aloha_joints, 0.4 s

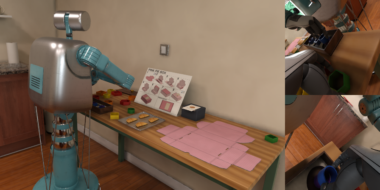R joints 64 7 -91 109 56 -58 1, 262 135 56, 0 2 -100, -17 99 2, 23, tips 15 20 124, 14 72 125, 7 44 63. L joints 34 53 -35 96 94 -90 -90, 378 284 31, 0 0 -100, 44 90 0, 41, tips 15 -8 124, 15 -85 125, 6 -44 74. Torso joints 288. Base. Camera -640 -1313 562, 70 66 -28, 70 -72 4
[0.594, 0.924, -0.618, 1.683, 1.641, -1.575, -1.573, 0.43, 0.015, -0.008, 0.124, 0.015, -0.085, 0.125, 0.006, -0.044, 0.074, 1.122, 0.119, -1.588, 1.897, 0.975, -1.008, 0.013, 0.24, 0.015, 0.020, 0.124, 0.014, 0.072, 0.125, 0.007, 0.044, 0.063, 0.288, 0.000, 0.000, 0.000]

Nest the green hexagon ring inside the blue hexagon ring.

[0.592, 0.922, -0.619, 1.677, 1.638, -1.574, -1.578, 0.44, 0.015, -0.008, 0.124, 0.015, -0.086, 0.125, 0.006, -0.044, 0.073, 1.117, 0.123, -1.587, 1.896, 0.977, -0.997, 0.006, 0.08, 0.016, 0.034, 0.121, 0.016, 0.058, 0.122, 0.007, 0.044, 0.063, 0.288, 0.000, 0.000, 0.000]
